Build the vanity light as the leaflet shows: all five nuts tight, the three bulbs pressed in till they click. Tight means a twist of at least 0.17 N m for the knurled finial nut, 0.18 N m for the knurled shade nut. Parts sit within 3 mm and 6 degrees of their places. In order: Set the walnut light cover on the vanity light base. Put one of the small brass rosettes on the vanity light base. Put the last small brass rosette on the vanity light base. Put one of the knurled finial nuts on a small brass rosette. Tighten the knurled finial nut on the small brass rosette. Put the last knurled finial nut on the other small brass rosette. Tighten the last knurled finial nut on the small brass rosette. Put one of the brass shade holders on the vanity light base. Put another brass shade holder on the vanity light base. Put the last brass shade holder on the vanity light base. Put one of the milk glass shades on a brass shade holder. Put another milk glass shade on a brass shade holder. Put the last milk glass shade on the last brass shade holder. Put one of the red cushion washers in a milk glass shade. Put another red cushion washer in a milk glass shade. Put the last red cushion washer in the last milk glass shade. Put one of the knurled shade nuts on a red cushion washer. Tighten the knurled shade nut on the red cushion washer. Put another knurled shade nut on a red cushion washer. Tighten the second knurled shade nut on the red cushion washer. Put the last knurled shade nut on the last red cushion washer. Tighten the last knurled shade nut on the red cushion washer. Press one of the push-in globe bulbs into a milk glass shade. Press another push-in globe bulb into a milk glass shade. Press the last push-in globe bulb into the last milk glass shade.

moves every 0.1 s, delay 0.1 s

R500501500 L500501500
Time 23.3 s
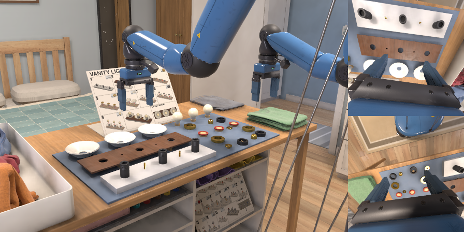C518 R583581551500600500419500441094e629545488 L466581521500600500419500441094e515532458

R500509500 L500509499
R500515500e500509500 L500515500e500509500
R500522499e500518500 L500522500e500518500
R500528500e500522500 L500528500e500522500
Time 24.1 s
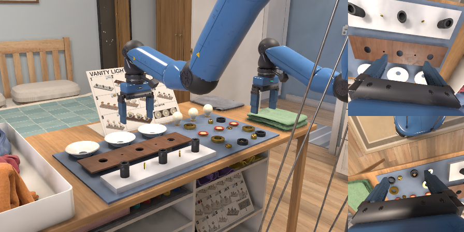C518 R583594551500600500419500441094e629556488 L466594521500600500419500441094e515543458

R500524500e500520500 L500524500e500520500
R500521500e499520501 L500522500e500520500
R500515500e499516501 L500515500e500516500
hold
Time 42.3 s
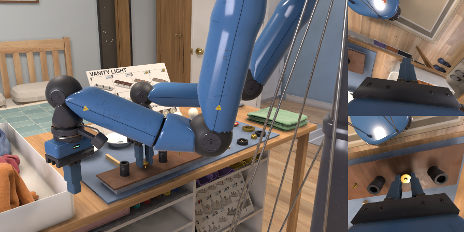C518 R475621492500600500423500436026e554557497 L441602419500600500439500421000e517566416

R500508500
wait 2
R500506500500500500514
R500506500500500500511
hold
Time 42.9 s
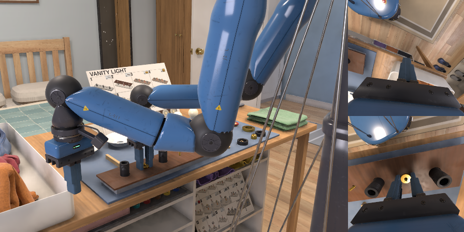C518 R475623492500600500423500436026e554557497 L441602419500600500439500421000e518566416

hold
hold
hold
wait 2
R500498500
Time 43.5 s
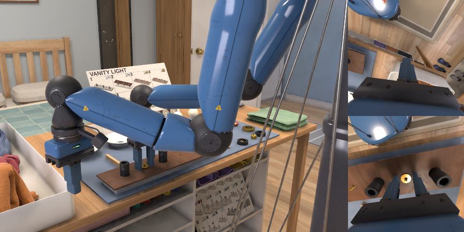C518 R475623492500600500423500436037e554557498 L441602419500600500439500421000e517566416

R501488500500501500504
R502476502500504500500
R504468505500508500500
R512472515500511500500
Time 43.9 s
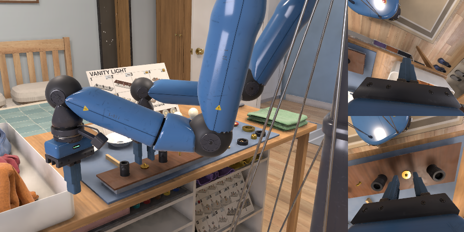C518 R475615492500600500421500438041e555558498 L441602419500600500439500421000e517566416

R521484526500513499500
R529498536500514499500
R534507542500515500500
R538512546500516500500
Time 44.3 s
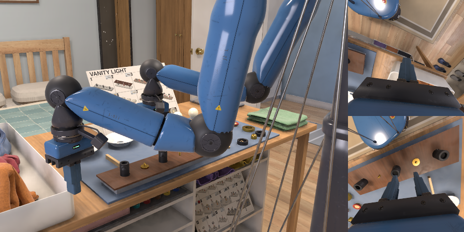C518 R483605503500600500411500454041e562561501 L441602419500600500439500421000e517566416

R540513548501517499500
R541513549501518499500
R540513549500517499500
R540514549500517499500
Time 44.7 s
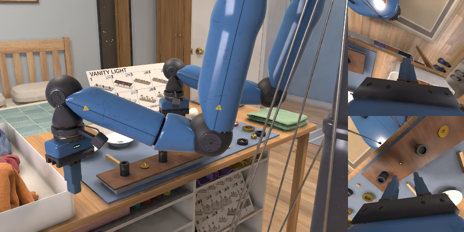C518 R501608524500600500402500478041e577565505 L441602419500600500439500421000e517566416

R540514549501518500500
R540513549501518500500
R540513550501517499500
R541513550501517499500
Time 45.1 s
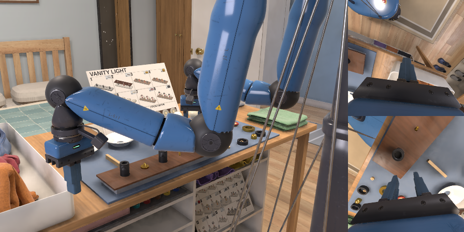C518 R518611546499600499400500505041e586567506 L441602419500600500439500421000e517566416

R541513550501517499500
R540513550501517499500
R540513550501517500500
R540513550501518500500
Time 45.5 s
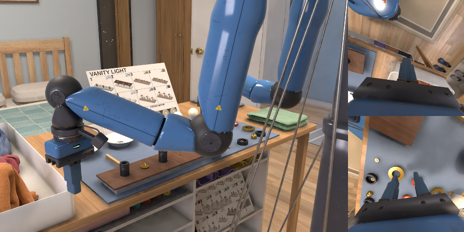C518 R534613565500600499404500528041e588566508 L441602419500600500439500421000e517566416

R540513549501518499500
R538512547501516499500
R535512543500515499500
R527514535501512499500
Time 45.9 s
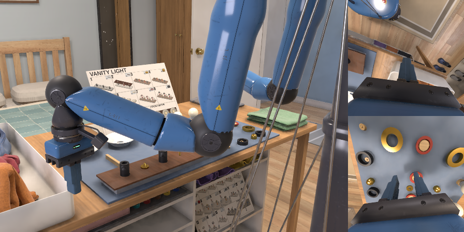C518 R554617589500600499416500555041e588565517 L441602419500600500439500421000e517566416

R520516525501509500500
R512518515501506500500
R504518506501504499500
R501513501
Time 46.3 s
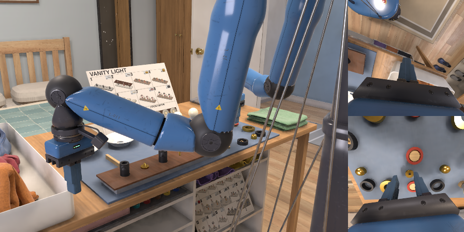C518 R563621601500600500425500567041e588563525 L441602419500600500439500421000e517566416

R500508500500500500500
hold
hold
hold
hold
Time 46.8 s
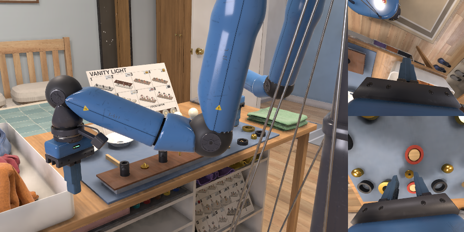C518 R563623601500600500426500568041e588563525 L441602419500600500439500421000e518566416

hold
R497507503500495500500
R495510506500490500500
R496515505500491500500
R498519502500494500500
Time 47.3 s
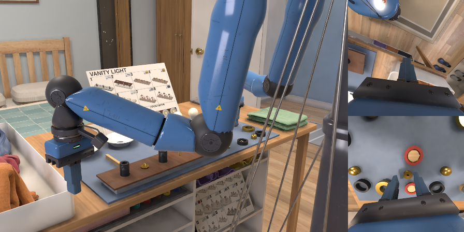C518 R562624602500600500423500564041e587563527 L441602419500600500439500421000e518566416

R500518500
R500514500
hold
hold
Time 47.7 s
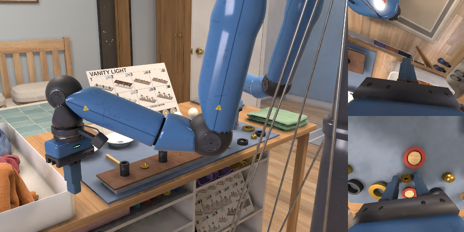C518 R561629603500600499418501557041e586562528 L441602419500600500439500421000e517566416

R500506500500500500460
hold
hold
hold
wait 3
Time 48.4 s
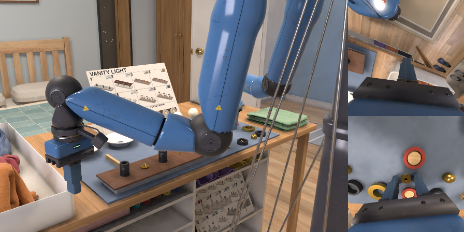C518 R561629603500600499418501557039e586562528 L441602419500600500439500421000e518566416

hold
hold
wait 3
R500497500500499500500
R499488498500496500500
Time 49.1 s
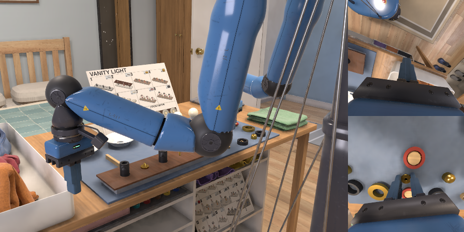C518 R561629603500600499418501557025e586562528 L441602419500600500439500421000e517566416

R494479491500491500500
R487474482500487500500
R479481470500484500500
R472493460500482500500
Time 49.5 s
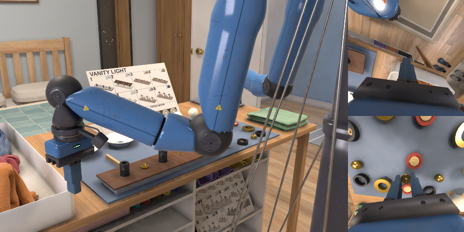C518 R558618599500600500412500547025e587564524 L441602419500600500439500421000e517566416

R467499454499481500500
R464501450499480500500
R463502447499479500500
R463501447499479501500
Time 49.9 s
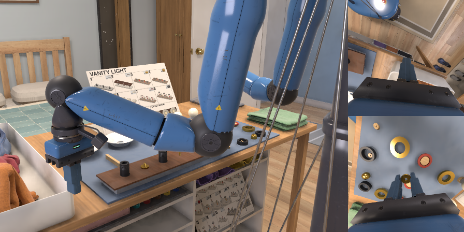C518 R547614582501600500403501523025e588566512 L441602419500600500439500421000e518566416

R463501448499478501500
R462501447500478500500
R462501447500479500500
R462502447499479501500
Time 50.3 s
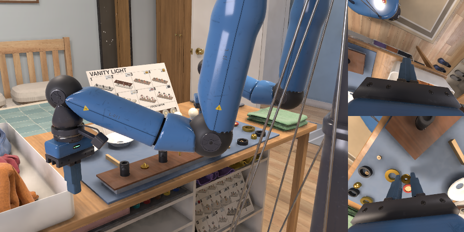C518 R528612556501600501401501486025e589567506 L441602419500600500439500421000e517566416

R463501448499479501500
R464501450499479500500
R468502455499482500500
R472504462499485500500
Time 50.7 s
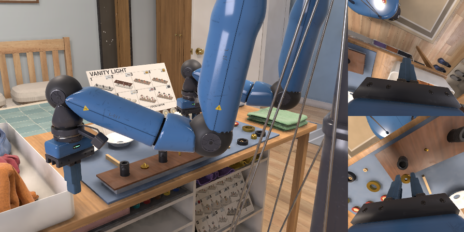C518 R512610533501600501410501456025e585566504 L441602419500600500439500421000e517566416

R479513471499487500500
R485521479499489501500
R492522489499493501500
R497518496500496501500
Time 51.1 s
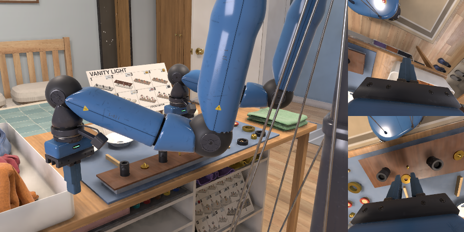C518 R502613519501600500421501438025e580566503 L441602419500600500439500421000e517566416

R499512499
R500507500500500500500
hold
R500506500
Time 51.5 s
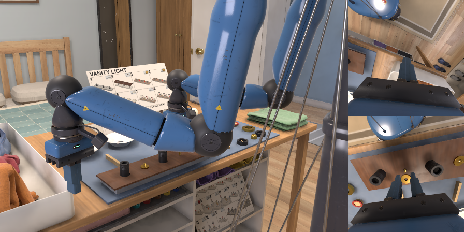C518 R502616518500600500423500436025e580566503 L441602419500600500439500421000e518566416

hold
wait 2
R503507497
R506509494
R506512494
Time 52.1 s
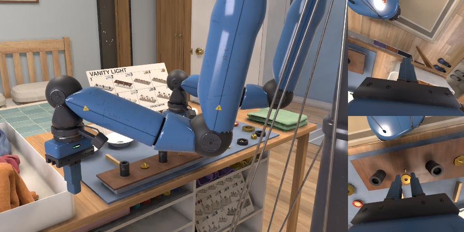C518 R502616518500600500423500436025e580566503 L441602419500600500439500421000e517566416

R504515496
R502514498
R500512499
hold
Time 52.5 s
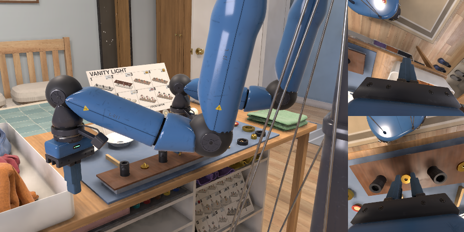C518 R504619516500600500423500436025e582566502 L441602419500600500439500421000e518566416

R500507500
hold
hold
R500510500
R500514500
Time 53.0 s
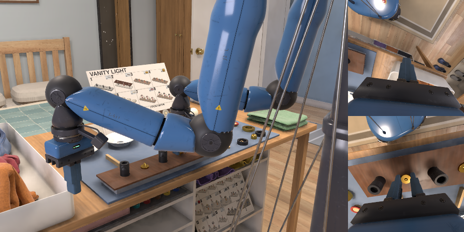C518 R504621516500600500423500436025e582566502 L441602419500600500439500421000e517566416

R500512500
hold
hold
hold
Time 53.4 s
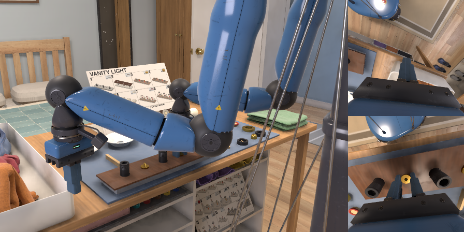C518 R504623516500600500423500436025e582566502 L441602419500600500439500421000e517566416

R500506500500500500514
R500506500500500500512
hold
hold
hold
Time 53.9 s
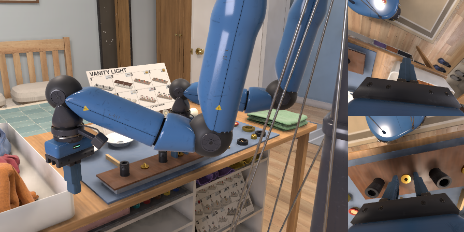C518 R504623516500600500423500436039e582566502 L441602419500600500439500421000e518566416

hold
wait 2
R500499500
R501490501500500500505
R501479503500498500500
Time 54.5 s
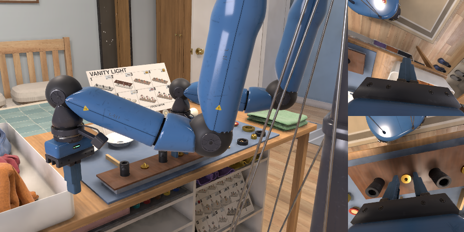C518 R504622516500600500423500436037e582566502 L441602419500600500439500421000e517566416

R503473508500495500500
R507479520500494500500
R512490531500494499505
R516501541500493499497
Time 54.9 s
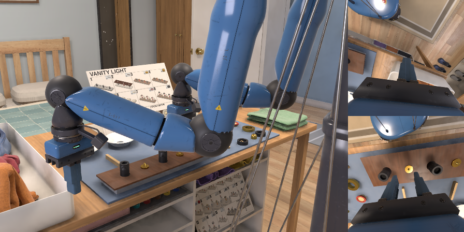C518 R505610520500600500427500431042e582566503 L441602419500600500439500421000e517566416

R517508548500492500500
R519512552500491500500
R520513554501490500507
R520513555501490500500
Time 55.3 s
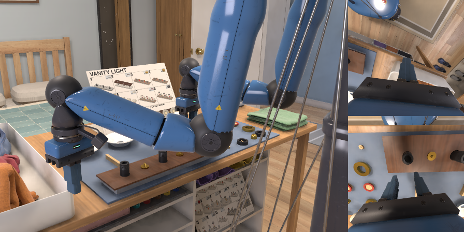C518 R513609541500600499436499423042e583566506 L441602419500600500439500421000e517566416

R520513555501491500500
R521513556501491499500
R520513556501491499500
R520513556501491500500
